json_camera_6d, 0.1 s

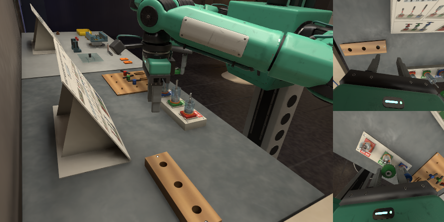R 36 -157 887, -8 88 48, -95 -20 22, 40. L -33 -23 599, -7 88 48, -22 -48 85, 49. Base. Camera 453, 7 -88 -48
{"right": {"position": [0.036, -0.157, 0.887], "rotation": [-0.289, 0.438, -0.851, -0.954, -0.204, 0.219], "gripper": 0.040}, "left": {"position": [-0.033, -0.023, 0.599], "rotation": [-0.972, 0.045, -0.231, -0.224, -0.480, 0.848], "gripper": 0.049}, "base": [0.000, 0.000, 0.000]}

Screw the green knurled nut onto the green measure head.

{"right": {"position": [0.040, -0.140, 0.894], "rotation": [-0.290, 0.439, -0.851, -0.954, -0.203, 0.221], "gripper": 0.030}, "left": {"position": [-0.034, -0.023, 0.599], "rotation": [-0.972, 0.044, -0.232, -0.224, -0.480, 0.848], "gripper": 0.049}, "base": [0.000, 0.000, 0.000]}
